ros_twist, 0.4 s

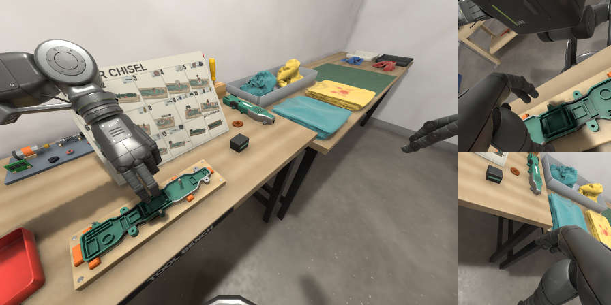R 334 -340 202, -1 1 -100, 97 26 -1, 96, tips 15 -12 123, 21 106 124, 4 106 125, -13 107 122, -28 104 102. L 387 183 107, 0 0 -100, 67 74 0, 72, tips 15 -3 124, 24 -90 125, 6 -91 125, -10 -40 66, -22 -39 59. Base. Head 0 32. Camera 188 -8 380, 73 0 -69, 0 -100 -1

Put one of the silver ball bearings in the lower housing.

right_twist: {linear: {x: -0.012, y: 0.014, z: 0.008}, angular: {x: -0.01, y: -0.01, z: 0.00}}
right_gripper: {position: 0.096}
right_thumb: {thumb_x: 0.000, thumb_y: 0.000, thumb_z: 0.000}
right_index: {index_x: 0.000, index_y: 0.000, index_z: 0.000}
right_middle: {middle_x: 0.000, middle_y: 0.000, middle_z: 0.000}
right_ring: {ring_x: 0.000, ring_y: 0.000, ring_z: 0.000}
right_little: {little_x: 0.000, little_y: 0.000, little_z: 0.000}
left_twist: {linear: {x: -0.011, y: 0.012, z: 0.002}, angular: {x: -0.01, y: -0.01, z: 0.00}}
left_gripper: {position: 0.072}
left_thumb: {thumb_x: 0.000, thumb_y: 0.000, thumb_z: 0.000}
left_index: {index_x: 0.000, index_y: 0.000, index_z: 0.000}
left_middle: {middle_x: 0.000, middle_y: 0.000, middle_z: 0.000}
left_ring: {ring_x: 0.000, ring_y: 0.000, ring_z: 0.000}
left_little: {little_x: 0.000, little_y: 0.000, little_z: 0.000}
cmd_vel: {linear: {x: -0.081, y: 0.179}, angular: {z: -0.394}}
head: {pan: 0.00, tilt: 0.00}
